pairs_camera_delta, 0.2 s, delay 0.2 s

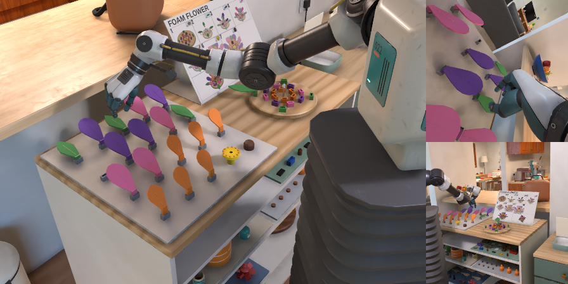R -274 -92 1284, -25 64 73, -63 47 -62, 16, tips 15 25 124, 15 69 126, 7 43 74, -10 40 66, -21 39 59. Base. Camera 774, -2 -81 -59

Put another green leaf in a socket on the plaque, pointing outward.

position x=+1 y=+20 z=+15 rotation rx=+0.2 ry=-0.2 rz=+0.2 grip=-1 thumb thumb_x=+0 thumb_y=+0 thumb_z=+0 index index_x=+0 index_y=+0 index_z=+0 middle middle_x=+0 middle_y=+0 middle_z=+0 ring ring_x=+0 ring_y=+0 ring_z=+0 little little_x=+0 little_y=+0 little_z=+0 | base forward=+0 left=+0 turn_left=+0.0
